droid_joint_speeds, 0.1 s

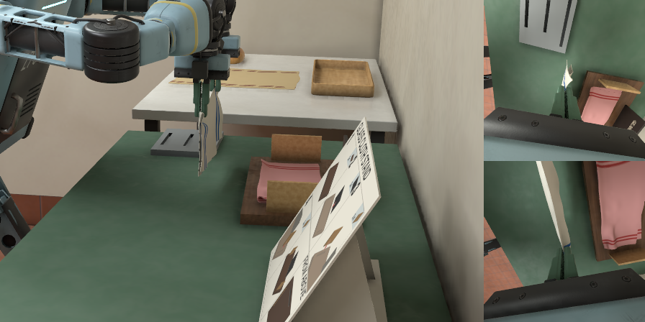R joints 104 24 -79 97 86 -98 -18, 483 -81 191, -2 0 -100, 100 -1 -2, 3. L joints 105 36 -79 103 87 -98 -25, 486 157 198, 0 -1 -100, 100 -1 0, 2. Torso joints 453. Base. Camera 702 -1733 579, -7 96 -29, 100 9 3

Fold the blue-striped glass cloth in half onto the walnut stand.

[0.00, 0.00, 0.00, 0.00, 0.00, 0.00, 0.00, 0.95, 0.00, 0.00, 0.00, 0.00, 0.00, 0.00, 0.00, 0.96, 0.000, 0.000, 0.000, 0.00]
